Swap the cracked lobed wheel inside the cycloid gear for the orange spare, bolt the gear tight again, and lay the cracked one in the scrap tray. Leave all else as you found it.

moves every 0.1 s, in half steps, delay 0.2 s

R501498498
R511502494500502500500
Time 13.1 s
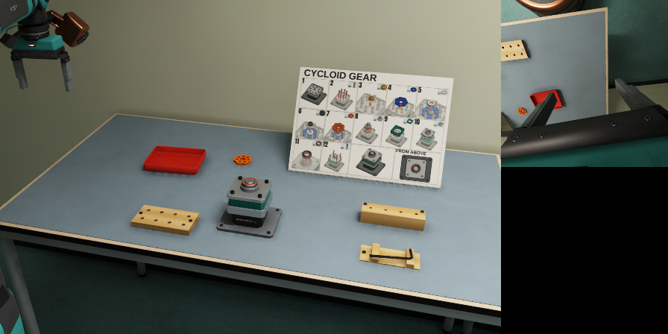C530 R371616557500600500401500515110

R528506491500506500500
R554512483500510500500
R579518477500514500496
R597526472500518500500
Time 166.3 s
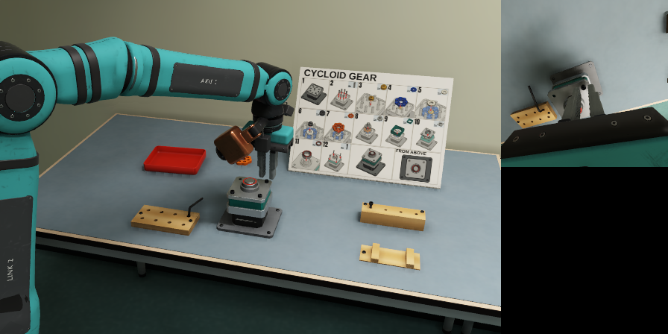C530 R509660521500600500592500460015

hold
hold
hold
R498500499
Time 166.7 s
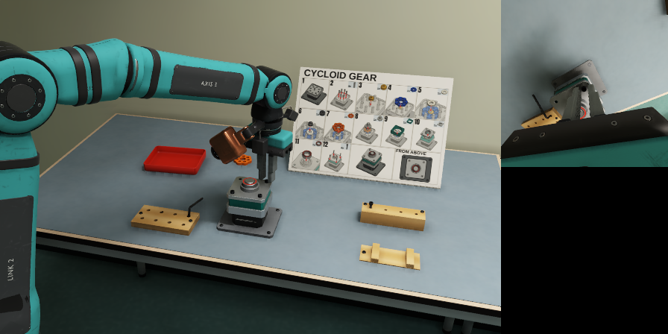C530 R509661521500600500586500448015

R497502501501500498503
R499504502
R497504501500500500496
R498504499
hold
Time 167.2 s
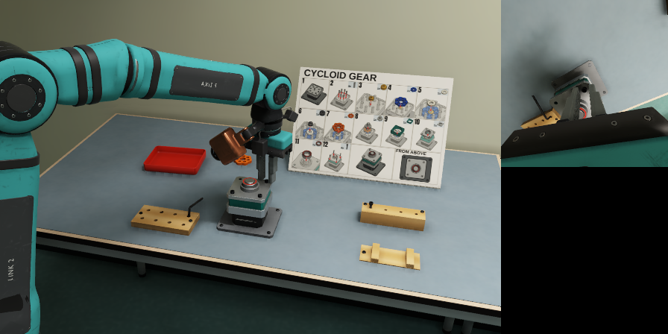C530 R509662522500600500585500448018

hold
R498496499
hold
hold
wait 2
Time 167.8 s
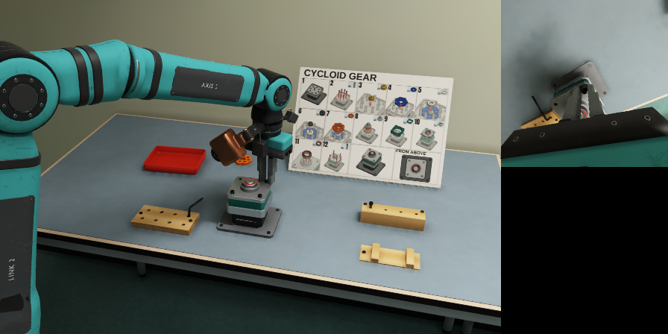C530 R509663522500600500585500448014

R498498499501500498486
hold
hold
hold
R497498497500478500500
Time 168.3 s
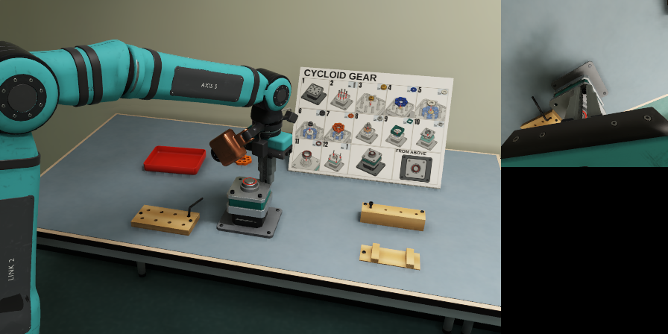C530 R509663522500600500585500448008

R496498498500436500500
R496498498500398500500
R496498498500378500500
R497498497500372500500
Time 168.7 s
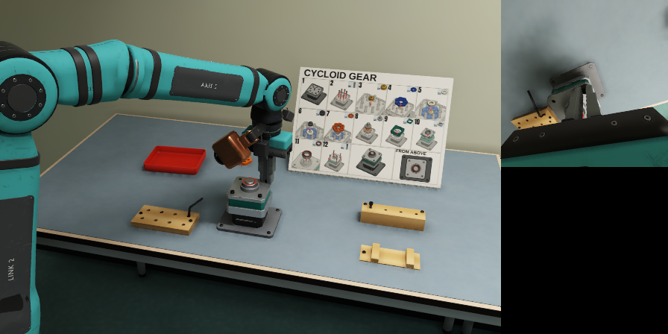C530 R509663522500600500594500467008

R499498497500372500500
R499498497498370499500
R499498497498370499500
R498498499501370498500
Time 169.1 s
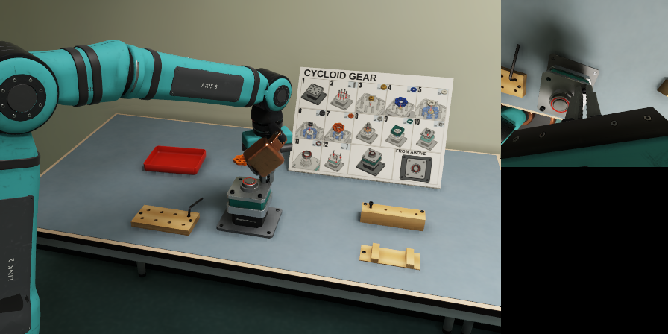C530 R509662522499600500592500540008

R498498499501370498500
R498498499501370498500
R499498497501370498500
R499498497503370499500
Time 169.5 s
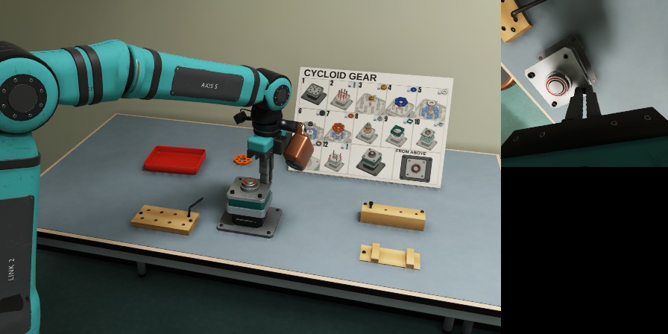C530 R508662522499600499538501592008

R500498500503370499500
R500498500503370499500
R500498500501370498500
R500498500500370500500
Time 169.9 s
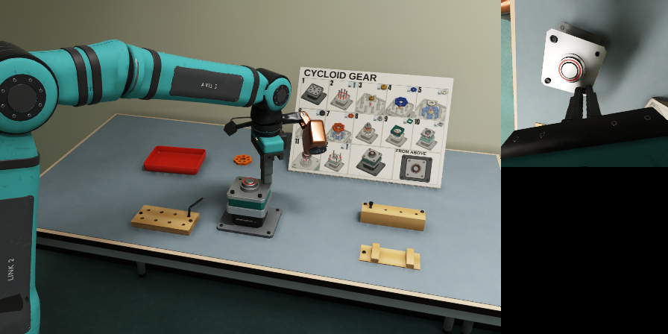C530 R508662522500600500464500593008

R499498502502370501500
R499498502502370501500
R499498502502370501500
R499498502502370501500
